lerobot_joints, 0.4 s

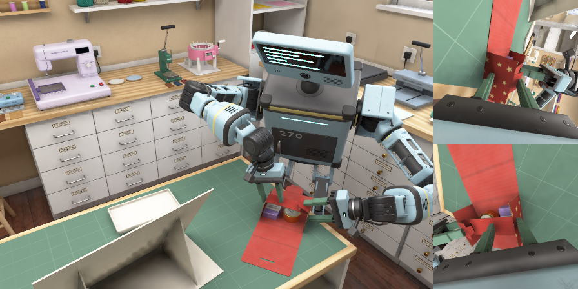R joints 145 24 -109 96 -63 65 67, 521 -39 69, 0 28 -96, -6 -96 -28, 46. L joints 87 43 -51 98 121 -61 -148, 527 84 56, -5 -93 -37, -2 -37 93, 49. Torso joints 330. Base. Camera 1406 101 798, -80 -30 -51, -35 94 -1
{"right_j1.pos": 144.6, "right_j2.pos": 24.4, "right_j3.pos": -108.6, "right_j4.pos": 95.6, "right_j5.pos": -63.1, "right_j6.pos": 64.9, "right_j7.pos": 67.1, "right_grip.pos": 42, "left_j1.pos": 86.8, "left_j2.pos": 43.0, "left_j3.pos": -51.5, "left_j4.pos": 97.8, "left_j5.pos": 120.5, "left_j6.pos": -61.3, "left_j7.pos": -147.8, "left_grip.pos": 44, "t1.pos": 330.2, "forward.pos": 0.0, "left.pos": 0.0, "turn_left.pos": 0.0}

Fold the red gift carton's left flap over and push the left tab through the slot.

{"right_j1.pos": 145.2, "right_j2.pos": 25.7, "right_j3.pos": -109.4, "right_j4.pos": 96.6, "right_j5.pos": -62.4, "right_j6.pos": 63.6, "right_j7.pos": 66.5, "right_grip.pos": 42, "left_j1.pos": 94.7, "left_j2.pos": 43.3, "left_j3.pos": -55.4, "left_j4.pos": 99.0, "left_j5.pos": 114.1, "left_j6.pos": -66.3, "left_j7.pos": -139.3, "left_grip.pos": 34, "t1.pos": 329.9, "forward.pos": 0.0, "left.pos": 0.1, "turn_left.pos": 0.0}
